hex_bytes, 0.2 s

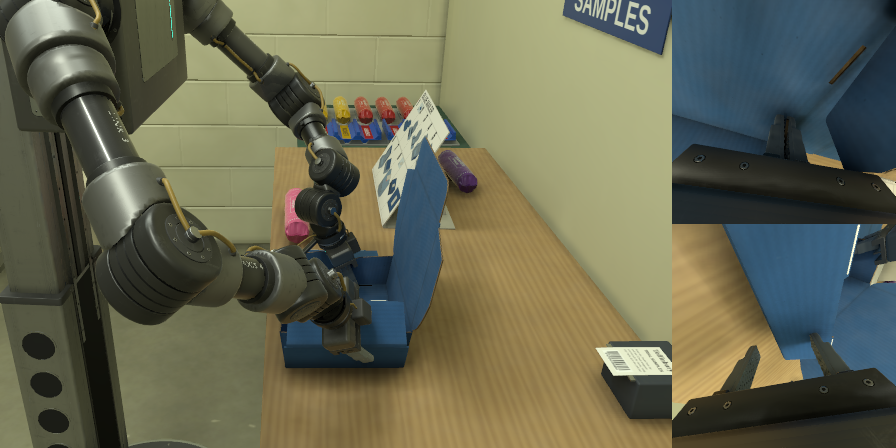R 66 654 944, 44 72 53, -3 -58 82, 70. L 55 740 1257, 37 92 13, -27 -2 96, 3. Base. Camera 757, 1 43 90, 100 -3 0

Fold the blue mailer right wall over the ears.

86F8C28D47B37F281486D800800800800800800F67800800800
